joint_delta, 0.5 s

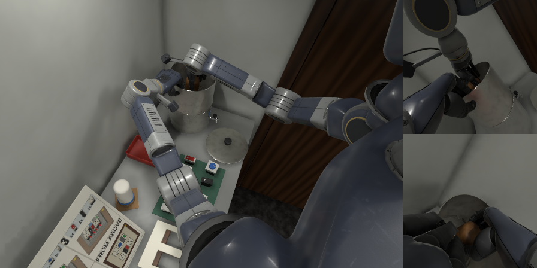R joints 15 53 -48 62 2 -89 69, 647 -215 946, 0 -1 -100, 70 -72 0, 44, tips 15 18 124, 21 78 126, 4 77 126, -13 70 121, -28 72 109. L joints -21 50 12 43 50 -63 -73, 626 -128 970, 15 -44 -89, -28 84 -46, 0, tips 15 -39 124, 21 -54 125, 4 -55 124, -13 -65 120, -27 -77 109. Torso joints 653. Base. Camera 100 284 1638, 40 -43 -81, -64 -76 9

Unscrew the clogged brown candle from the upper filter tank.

R545478489552533553384485t504538487i499476495m501486497r500500500l500500500 L500498503502502502502500t504478490i499509496m501512493r500504498l499503499 B500500500
